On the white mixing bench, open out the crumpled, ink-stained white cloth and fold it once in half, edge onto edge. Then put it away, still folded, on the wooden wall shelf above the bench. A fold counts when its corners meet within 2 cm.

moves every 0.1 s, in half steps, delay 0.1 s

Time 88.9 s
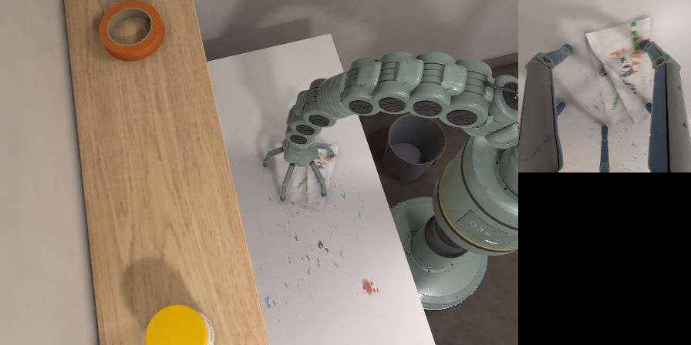C569 R506831377498600499511499401182t500402692i606466689m559582691r442580692l406469692e536708371

R500474500i490503503
R500434500501500499500
R497406500
R497400500502500496500
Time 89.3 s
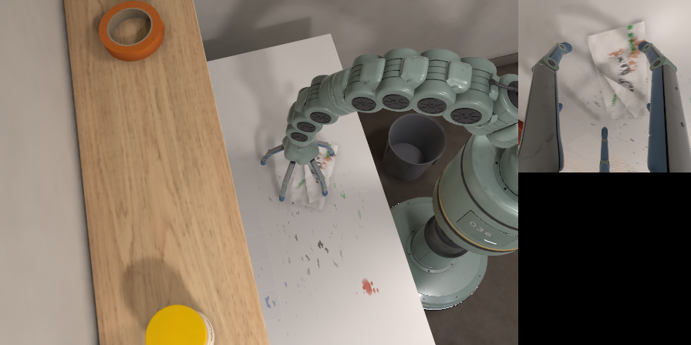C569 R506822377498600500511500401182t500400691i596469691m559581692r441581692l404469692e539699370

R500424500
R500464500
hold
hold
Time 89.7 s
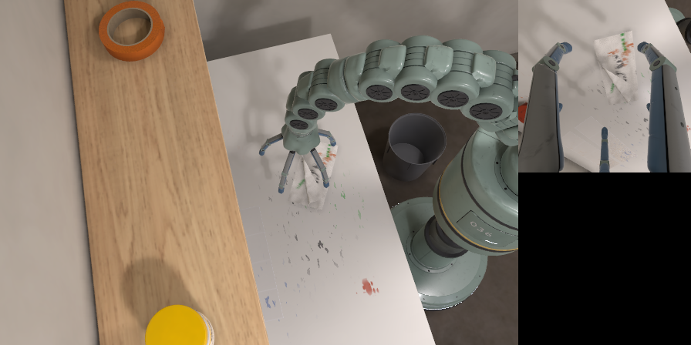C569 R506810377499600500511500401182t500400691i596469692m559581692r441581692l404469692e541692369

hold
R516510491500508500500t500503500i496501500m498497500r502497500l504501500
R532522482500518500500t500509500i491503500m495493500r505493500l509503500
R539526478500522500500t500511500i489504499m493491499r507491499l511503499
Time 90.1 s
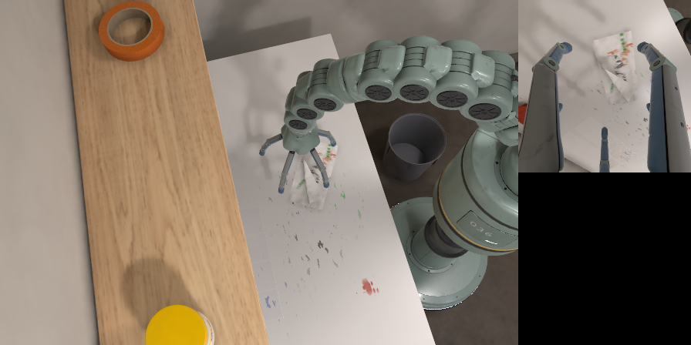C569 R507810376500600500509500400182t500401691i595469692m558580692r442580692l405469692e541692368

R539526478499522499500t500510500i490503499m494492499r506492499l510503499
R538526479499522499500t500507500i489504500m494491500r506491500l510503500
R539528478500520500500t500506500i488504500m493490500r507490500l512504500
R539528478500520500500t500505500i488504500m493490500r507490500l512504500
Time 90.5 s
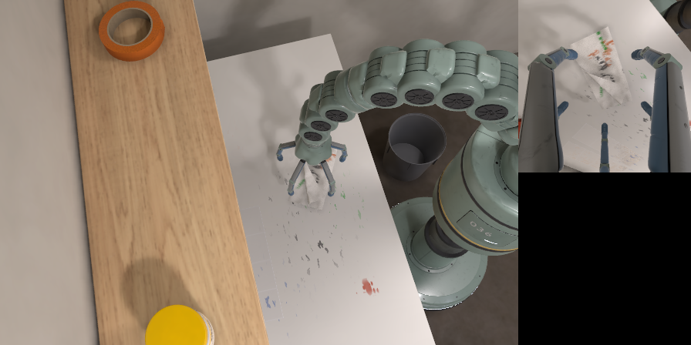C569 R516817371500600500491500400154t500415691i578475691m549567691r451567692l421474692e544693365

R538524479500520500500t500507500i488504500m493491500r507491500l511504500
R525516486499512499500t500507500i488504500m493490500r507490500l511504500
R509506495t500508500i488504500m493490500r507490500l512504500
Rt500509500i488504500m493490500r507490500l511504500
